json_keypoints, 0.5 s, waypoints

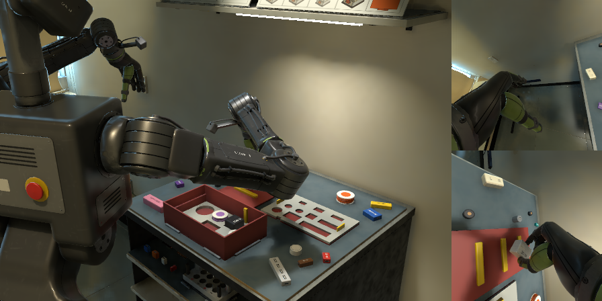R 572 -317 86, -4 -38 -92, 96 25 -14, 17, tips 15 23 124, 15 67 125, 7 43 65, -10 41 58, -21 41 53. L 567 87 281, 0 0 -100, -100 0 0, 96, tips 15 12 123, 21 -106 124, 4 -106 125, -13 -107 122, -28 -104 102. Base. Camera -637 -565 640, 89 26 -38, 28 -96 -2
{"right": {"points": [576.4, -271.5, 197.2, 553.9, -321.7, 88.9, 589.3, -312.5, 83.6], "thumb": [15.2, 23.3, 124.3], "index": [14.8, 67.2, 125.2], "middle": [6.6, 43.4, 65.1], "ring": [-9.6, 40.8, 57.7], "little": [-21.4, 40.6, 52.5]}, "left": {"points": [567.0, 87.1, 401.2, 508.6, 87.2, 281.3, 624.6, 87.3, 281.0], "thumb": [15.0, 12.0, 123.1], "index": [21.1, -105.6, 124.2], "middle": [4.0, -106.2, 125.3], "ring": [-12.6, -106.9, 121.5], "little": [-28.1, -104.4, 102.2]}, "base": [0.0, 0.0, 0.000]}

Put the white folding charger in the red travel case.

{"right": {"points": [479.8, -207.1, 216.0, 439.1, -245.2, 109.2, 460.2, -247.9, 104.4], "thumb": [16.2, 36.8, 121.4], "index": [16.8, 53.7, 121.4], "middle": [6.6, 44.4, 63.1], "ring": [-10.6, 41.8, 56.7], "little": [-21.7, 41.5, 50.7]}, "left": {"points": [567.1, 87.2, 400.9, 508.7, 87.4, 281.1, 624.7, 87.5, 280.7]}, "base": [-0.1, 0.1, 0.000]}
